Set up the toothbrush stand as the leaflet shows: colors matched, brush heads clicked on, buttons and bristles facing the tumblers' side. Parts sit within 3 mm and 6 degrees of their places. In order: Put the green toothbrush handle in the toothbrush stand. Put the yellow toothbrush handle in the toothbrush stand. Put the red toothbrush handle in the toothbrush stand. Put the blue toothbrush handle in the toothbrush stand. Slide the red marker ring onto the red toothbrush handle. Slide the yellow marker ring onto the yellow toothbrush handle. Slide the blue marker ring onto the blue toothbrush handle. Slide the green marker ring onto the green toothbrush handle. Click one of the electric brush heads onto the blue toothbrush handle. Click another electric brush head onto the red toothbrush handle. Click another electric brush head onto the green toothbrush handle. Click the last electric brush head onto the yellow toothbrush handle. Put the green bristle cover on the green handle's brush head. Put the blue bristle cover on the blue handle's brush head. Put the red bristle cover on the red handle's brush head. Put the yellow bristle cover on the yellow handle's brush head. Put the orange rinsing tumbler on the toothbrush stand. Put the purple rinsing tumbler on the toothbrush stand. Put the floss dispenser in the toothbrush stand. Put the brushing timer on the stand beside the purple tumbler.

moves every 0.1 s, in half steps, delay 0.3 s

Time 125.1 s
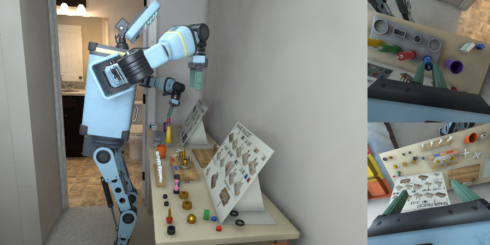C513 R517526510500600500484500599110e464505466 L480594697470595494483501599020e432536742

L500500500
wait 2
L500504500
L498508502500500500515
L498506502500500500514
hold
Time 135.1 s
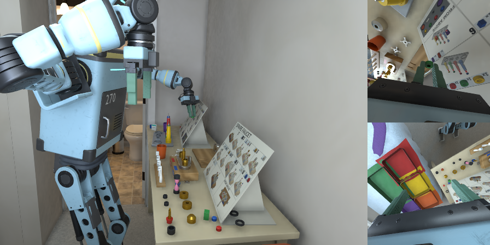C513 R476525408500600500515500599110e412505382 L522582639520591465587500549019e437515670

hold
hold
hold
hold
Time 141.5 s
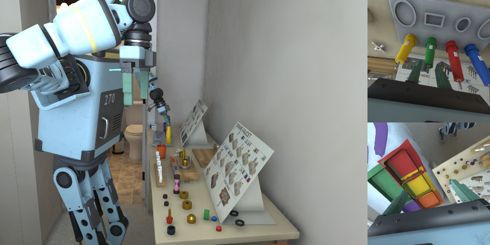C513 R476525408500600500515500599110e412505381 L483599662540591499502500600034e412489666

L526444415
L537458410500498502500
L552474410500496502500
L562488412499496504500
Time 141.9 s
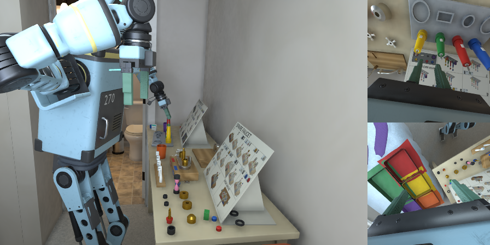C513 R475525407500600500515500599110e412505381 L486586649539592500501500600031e409483664

L566496412499496504500
L566500410
L559500407500498502500
L551500404500496502500
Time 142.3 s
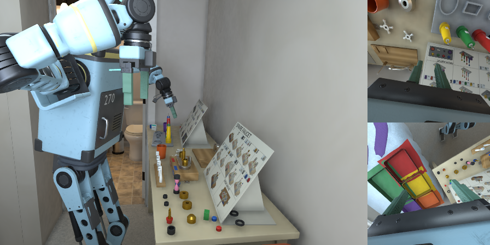C513 R476525407500600500515500599110e412505381 L498582630537593501498500600031e421496669

L542500399500496502500
L532500396501498504500
L521500394501498504500e600604449
L509502392500496502500e598588435
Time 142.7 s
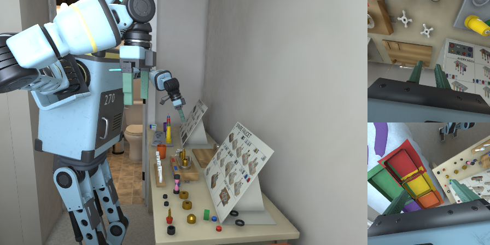C513 R476525407500600500515500599110e412505381 L509582609535594502495500600031e442521668

L496502391500496502500
L482504391501496504500
L472500393
L461500397498498502500e575528418
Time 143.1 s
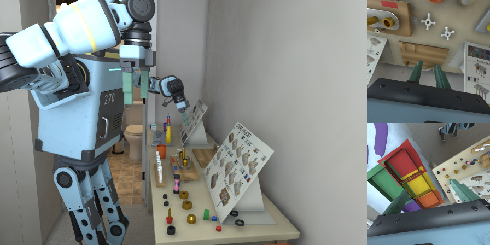C513 R476526407500600500515500599110e412505381 L511582586533594503493500600031e462541655

L451502400499496504500e577498420
L448500402e577482416
L444498403499498504500e574476409
L440502406499498504500e569472401
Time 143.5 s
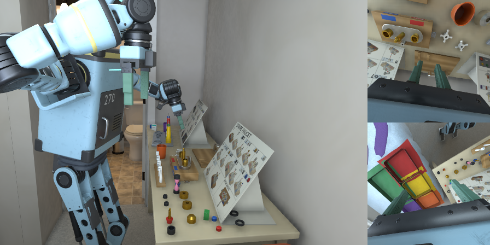C513 R476526407500600500515500599110e412505381 L503582564531595503490500600031e479548637

L442510407499496504500e562470394
L448520408499496504500e551464392
L459536409499496504500e539466393
L467552414e528474397
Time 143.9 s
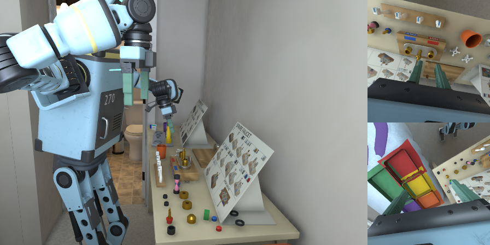C513 R476526407500600500515500599110e412505381 L492583546529596504489500599031e491545621

L478566420499498504500e509504412
L488574429499498504500e496532428
L493568451
L498554472
